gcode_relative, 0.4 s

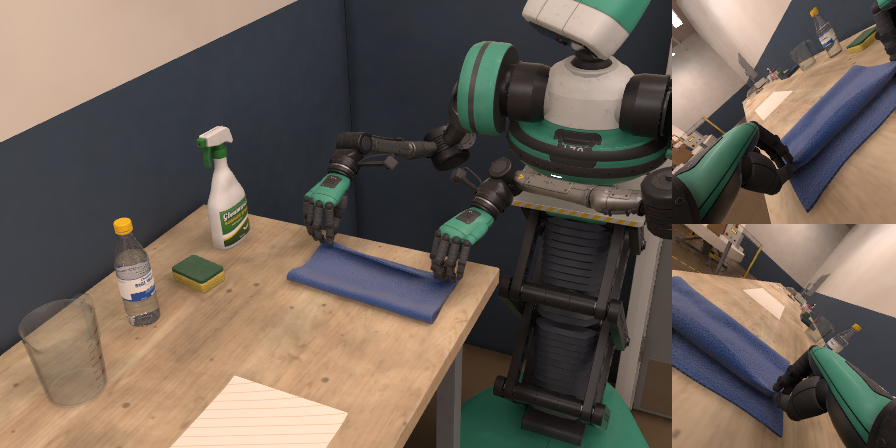R 344 -445 42, 33 -1 -94, 94 -2 33, 0, tips 15 35 124, 22 48 125, 4 48 125, -13 47 122, -27 49 110. L 369 -175 42, 32 -12 -94, -88 34 -34, 0, tips 17 -41 123, 21 -57 126, 4 -56 125, -12 -51 122, -27 -53 109. Camera 1517 254 859, -75 -43 -50, -47 88 -6

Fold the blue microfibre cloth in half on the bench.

T1 G91 G1 X-5.5 Y-1.4 Z-4.8 A-0.2 B-0.4 C0.0 S0.0
T1 M100 (thumb) -1.1 -16.0 4.8
T1 M100 (index) 1.0 18.0 3.9
T1 M100 (middle) -0.4 14.1 2.2
T1 M100 (ring) 0.0 11.2 0.1
T1 M100 (little) -1.2 12.2 1.1
T2 G91 G1 X-2.7 Y-2.1 Z-5.2 A0.0 B0.0 C0.0 S0.0
T2 M100 (thumb) -1.1 14.8 4.2
T2 M100 (index) -0.2 -10.8 2.5
T2 M100 (middle) -0.3 -7.0 1.2
T2 M100 (ring) 0.0 -9.1 0.0
T2 M100 (little) -0.1 -6.0 0.0
